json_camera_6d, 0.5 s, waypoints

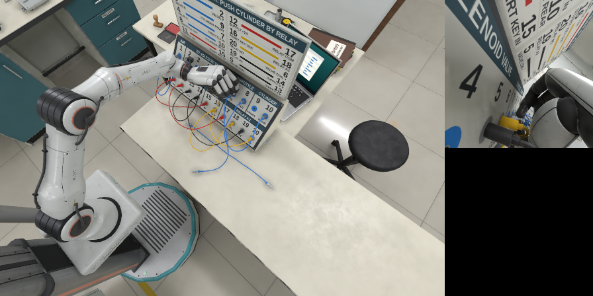R 41 -215 848, 61 62 48, 72 -19 -66, 0, tips 24 54 155, 26 80 157, 9 64 89, -15 61 79, -31 59 72. Base. Camera 892, -5 -35 -93
{"arm": {"position": [0.041, -0.215, 0.848], "rotation": [0.322, -0.757, 0.569, 0.722, -0.193, -0.665], "gripper": 0.000, "thumb": [0.024, 0.054, 0.155], "index": [0.026, 0.080, 0.157], "middle": [0.009, 0.064, 0.089], "ring": [-0.015, 0.061, 0.079], "little": [-0.031, 0.059, 0.072]}, "base": [0.000, 0.000, 0.000]}

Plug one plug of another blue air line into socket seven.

{"arm": {"position": [0.041, -0.219, 0.851], "rotation": [0.326, -0.754, 0.570, 0.721, -0.191, -0.666], "gripper": 0.000, "thumb": [0.028, 0.078, 0.141], "index": [0.031, 0.056, 0.142], "middle": [0.009, 0.063, 0.089], "ring": [-0.015, 0.062, 0.079], "little": [-0.030, 0.059, 0.072]}, "base": [0.000, 0.000, 0.000]}
